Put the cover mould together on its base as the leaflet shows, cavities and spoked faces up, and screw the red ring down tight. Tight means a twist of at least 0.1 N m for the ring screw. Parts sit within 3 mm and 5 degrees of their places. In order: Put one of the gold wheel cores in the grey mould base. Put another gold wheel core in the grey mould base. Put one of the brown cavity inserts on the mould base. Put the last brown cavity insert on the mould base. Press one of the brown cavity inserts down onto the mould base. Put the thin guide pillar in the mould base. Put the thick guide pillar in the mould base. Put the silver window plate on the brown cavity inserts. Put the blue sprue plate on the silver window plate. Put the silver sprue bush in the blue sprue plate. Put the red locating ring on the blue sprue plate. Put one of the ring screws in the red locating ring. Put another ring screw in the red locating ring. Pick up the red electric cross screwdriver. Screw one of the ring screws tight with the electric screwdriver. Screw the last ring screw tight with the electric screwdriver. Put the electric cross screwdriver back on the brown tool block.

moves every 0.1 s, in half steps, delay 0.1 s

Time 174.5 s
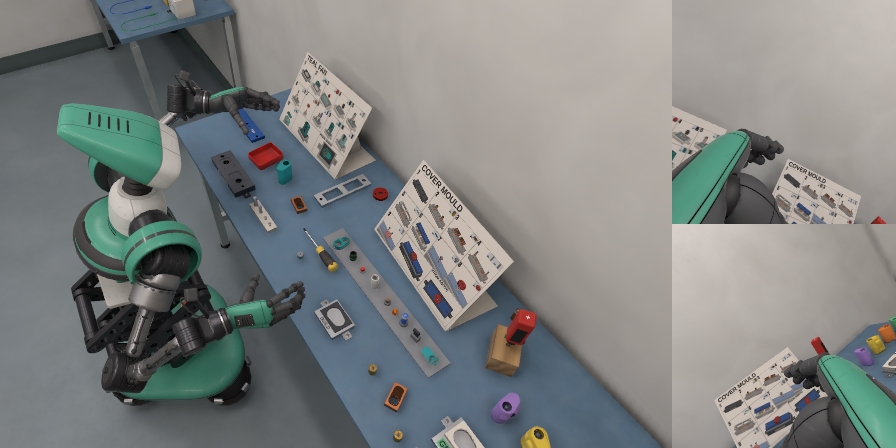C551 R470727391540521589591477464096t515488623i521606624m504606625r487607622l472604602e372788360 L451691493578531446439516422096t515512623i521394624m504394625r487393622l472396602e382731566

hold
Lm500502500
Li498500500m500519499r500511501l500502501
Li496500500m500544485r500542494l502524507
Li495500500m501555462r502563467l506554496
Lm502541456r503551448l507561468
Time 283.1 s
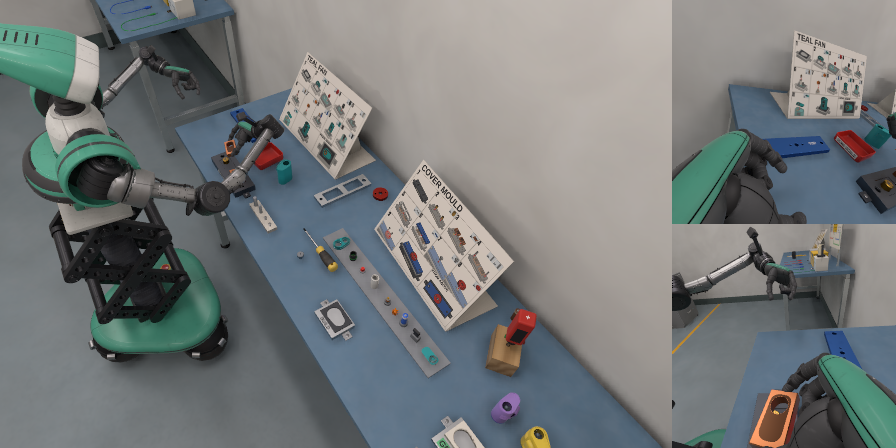C551 R409780564436574480470500595042t515506625i515582626m507545562r490542556l478541551e409754479 L355776638538557427411500454030t515484625i516422625m506456574r490460566l478461560e269771597

R478540518500470498500
R481538514500476498500
R487536511500482498500
R493532507500490500500
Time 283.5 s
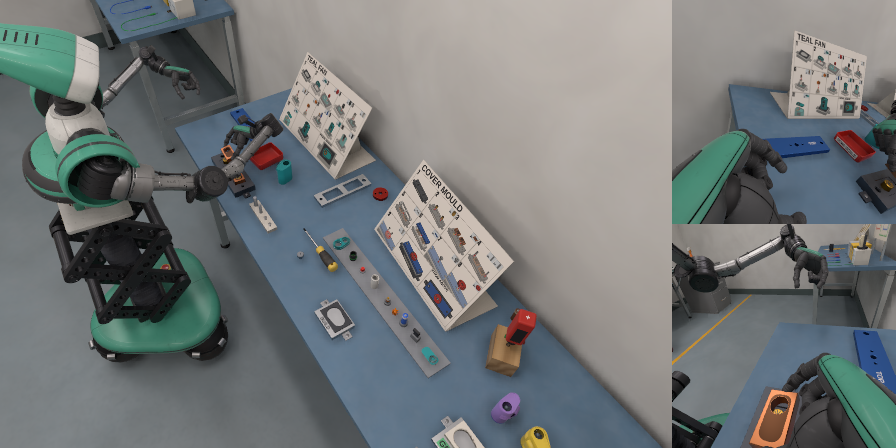C551 R405790568443575467450500587042t515506625i515582626m507545562r490542556l478541551e405751493 L355776638538557427411500454030t515484625i516422625m506456574r490460566l478461560e269771597

R496522504500494500500
hold
hold
hold
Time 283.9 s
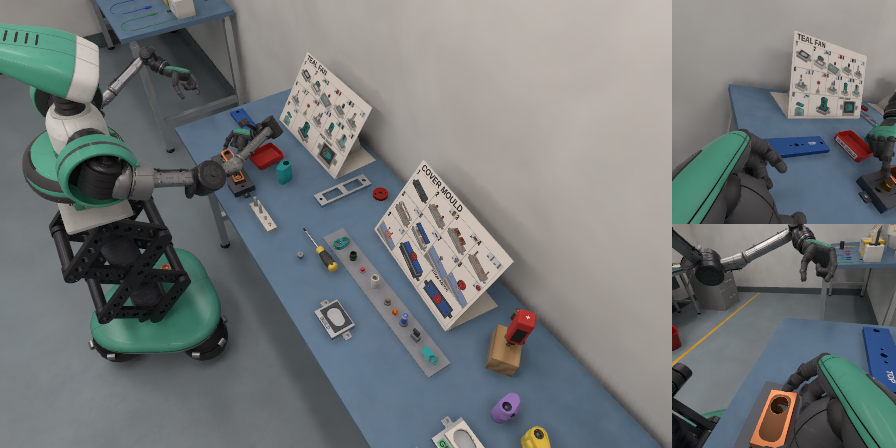C551 R405793568443575465448500585042t515506625i515582626m507545562r490542556l478541551e404750496 L355776638538557427411500454030t515484625i516422625m506456574r490460566l478461560e269771597

R498500498496502504500
R496502498493502511500
R494504499489502513500
R494504501489502513500
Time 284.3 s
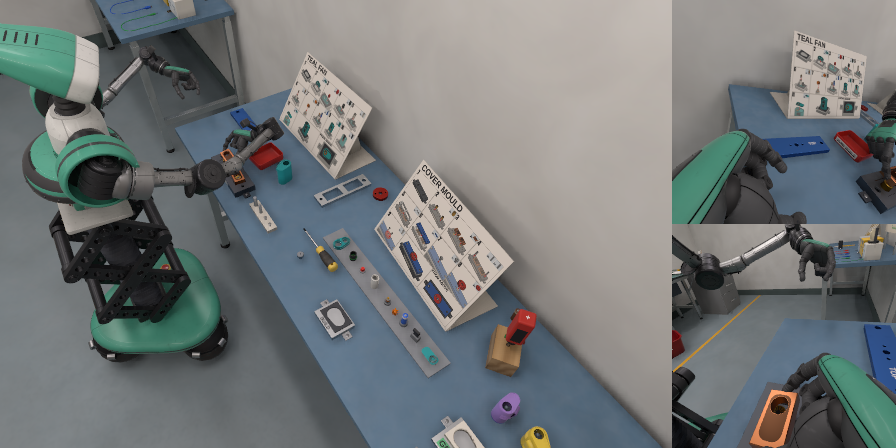C551 R404794568439570463449501586042t515506625i515582626m507545562r490542556l478541551e403749498 L355776638538557427411500454030t515484625i516422625m506456574r490460566l478461560e269771597

R494506499491500511500
R494504499495500509500
R496502498
hold
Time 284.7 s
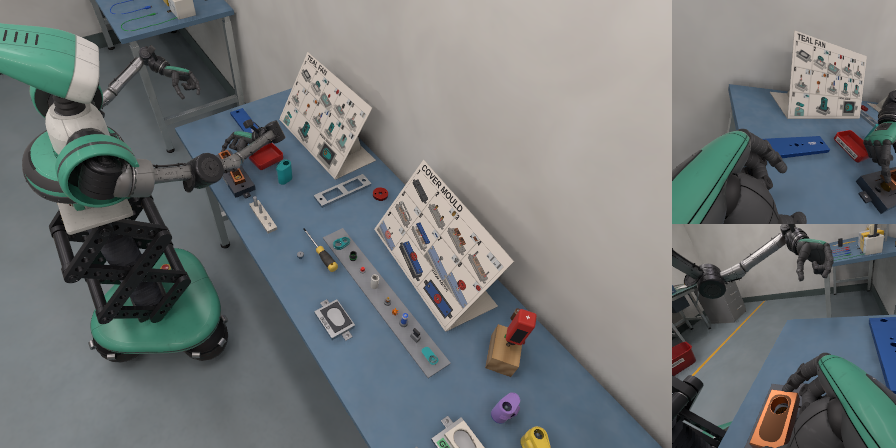C551 R402795568434564461449501586042t515506625i515582626m507545562r490542556l478541551e401748502 L355776638538557427411500454030t515484625i516422625m506456574r490460566l478461560e269771597

hold
hold
R500500500498500500500
R500504498
R498508498
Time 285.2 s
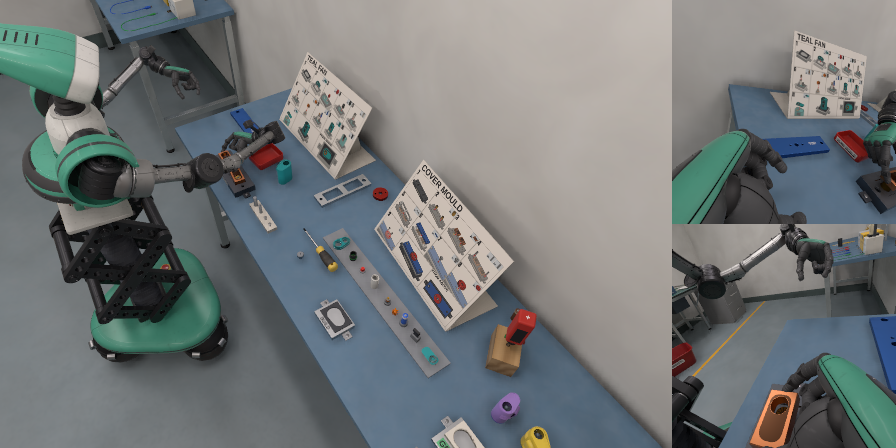C551 R402795567434564460449501586042t515506625i515582626m507545562r490542556l478541551e401748502 L355776638538557427411500454030t515484625i516422625m506456574r490460566l478461560e269771597

R498512498
R498512500
R500510500
R500510500
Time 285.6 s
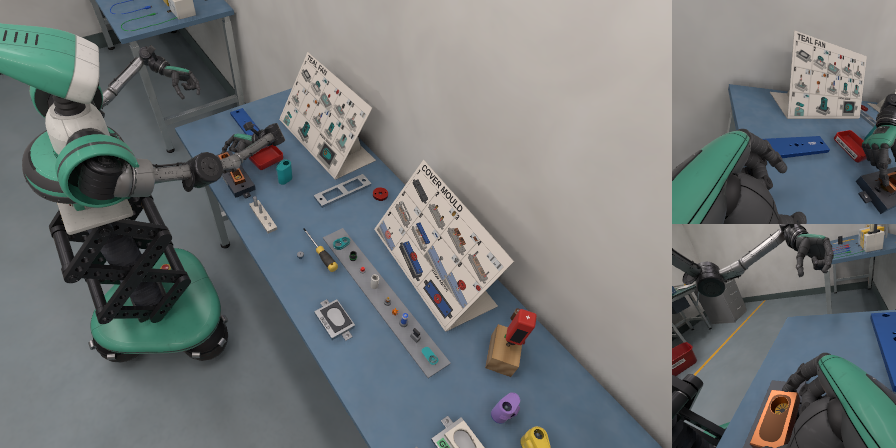C551 R402798567434564460449502586042t514506625i515582626m507545562r490542556l478541551e400748503 L355776638538557427411500454030t515484625i516422625m506456574r490460566l478461560e269771597

R500510500e501490508
R500510498e501488510
R502508498e499490508
R500504498e499498506
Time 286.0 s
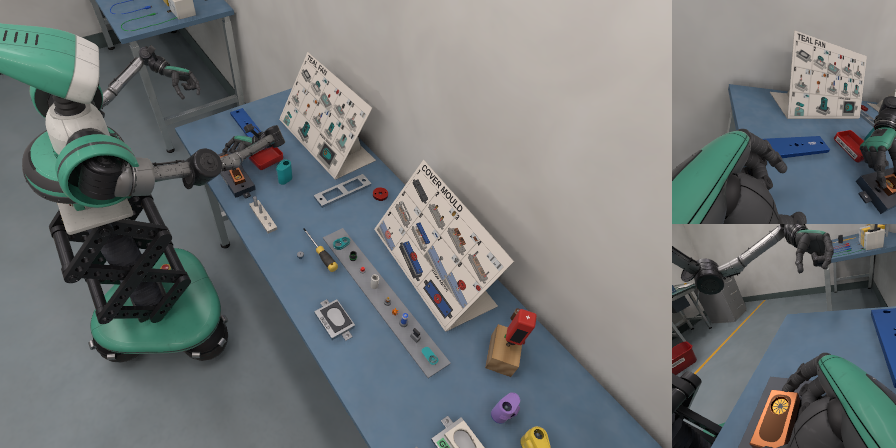C551 R402800567434564460449502586042t514506625i515582626m507545562r490542556l478541551e400746504 L355776638538557427411500454030t515484625i516422625m506456574r490460566l478461560e269771597

Re500502502
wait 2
R498502498t501512500i501487499
R498500500t500504500i500496500
Rt500499500i500501500
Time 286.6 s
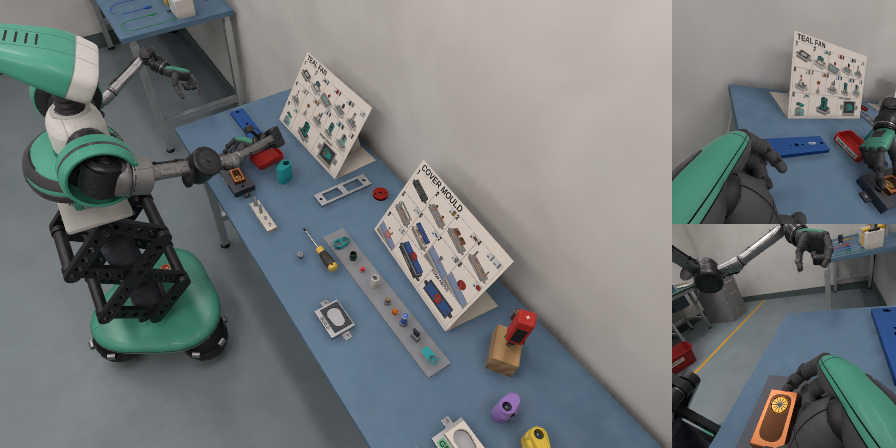C551 R402800567434564460449502586043t514506624i515582626m507545562r490542556l478541551e399746505 L355776638538557427411500454030t515484625i516422625m506456574r490460566l478461560e269771597

R500498498t500499500i500501500
R500484498t500498500i500502500e516502482
R502468496t500498500i500502500e527504467
R507454491500510500500t500495500i500508500m500499502r500499502l500499502
R511452487500520502500t500497500m500499506r500499504l500499503
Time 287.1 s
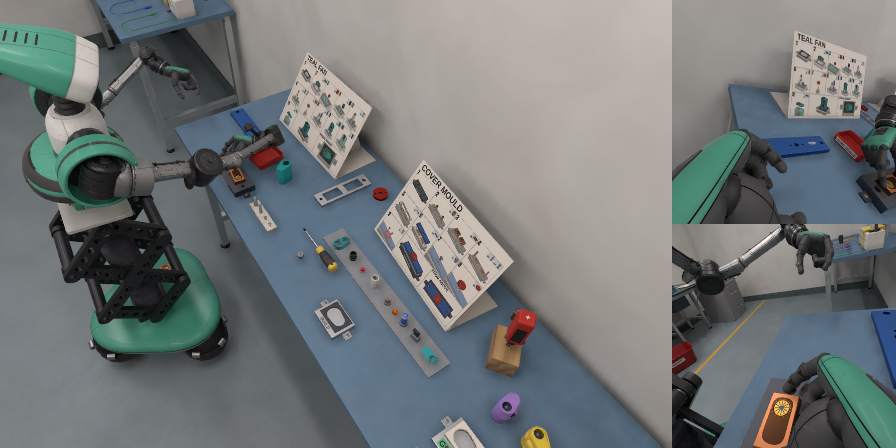C551 R402796567435564460450502586047t514503624i514585626m507545562r490542556l478541551e404747499 L355776638538557427411500454030t515484625i516422625m506456574r490460566l478461560e269771597

R516458482498530504500t501500500m500500507
R518466482500536504500m500500506r500499506l501499505
R520472480500538504500m500500506
R522474478500538504500r500499505l500500503
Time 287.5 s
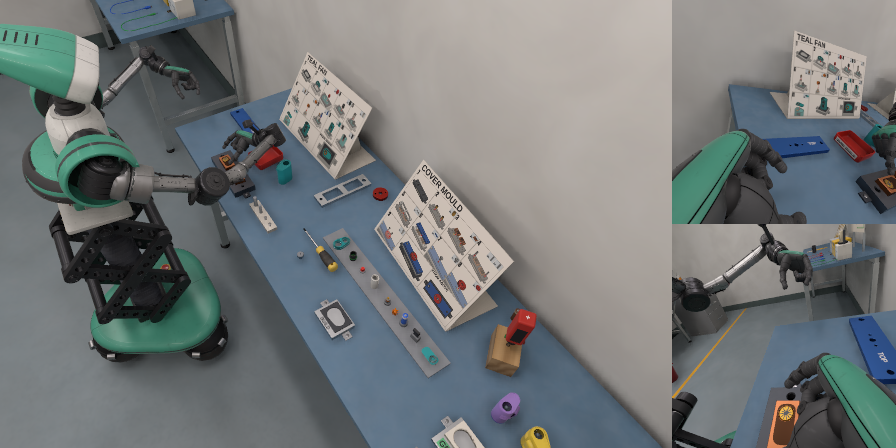C551 R405788564427563475469502595051t515502625i514592626m507544570r490541562l479540556e410752481 L355776638538557427411500454030t515484625i516422625m506456574r490460566l478461560e269771597

R525478471500538504500r500500502l500500502
R529482465500540504500r500500502
R533486452500540504500m500500501
R538488442500538504500l500500501
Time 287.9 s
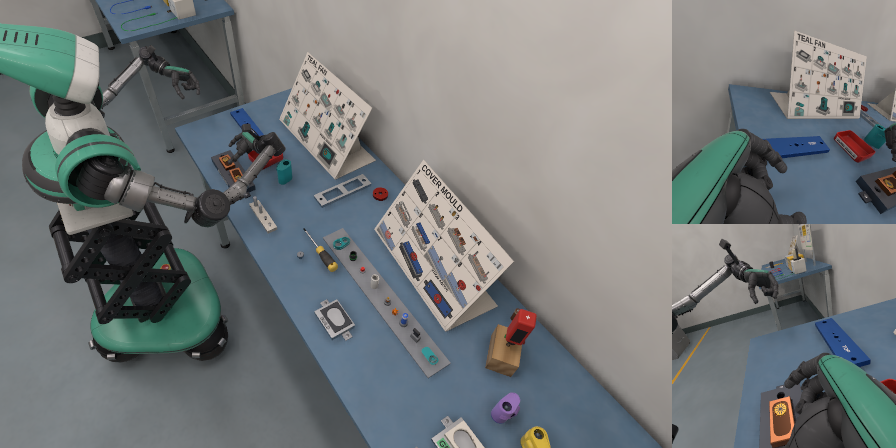C551 R410784560422562493492501600051t515502625i514592626m507544573r490540565l479539559e411755467 L355776638538557427411500454030t515484625i516422625m506456574r490460566l478461560e269771597

R547494429500538504500
R552498418503538506500
R555500410503538506500
R557500408502538504500
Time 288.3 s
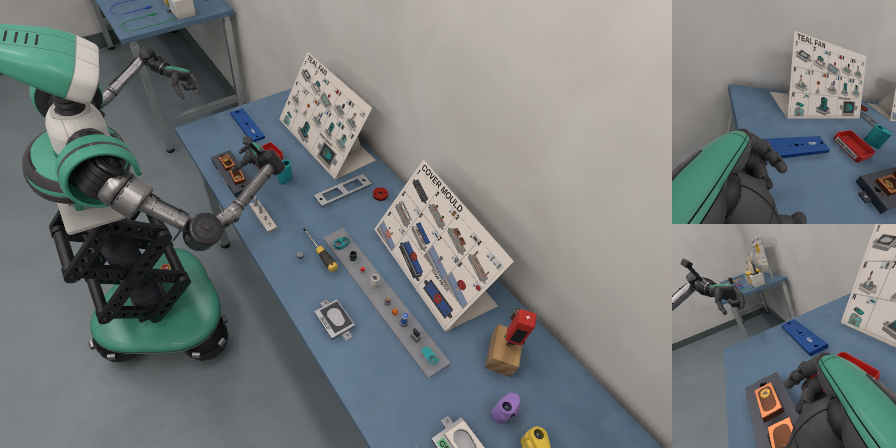C551 R419783547422561515519501598051t515502625i514592626m507544574r490540566l478539559e408756446 L355776638538557427411500454030t515484625i516422625m506456574r490460566l478461560e269771597

R557500408500538504500
R555502408500538504500e470462404
R555504406502538504500e469456411
R555506406502536504500e468452421
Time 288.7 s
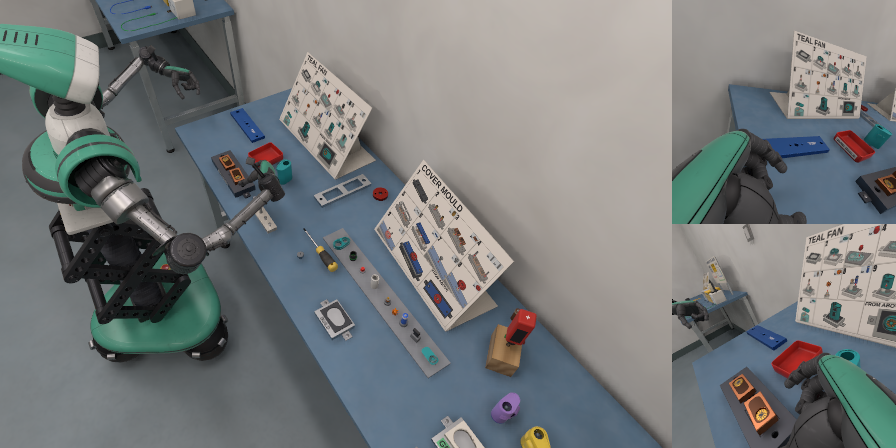C551 R431782526429559539548500588051t515502625i514592626m507544574r490540566l478539559e401748420 L355776638538557427411500454030t515484625i516422625m506456574r490460566l478461560e269771597

R552512412502532504500
R546516421500526502500
R536526436500518502500
R529528449500510502500
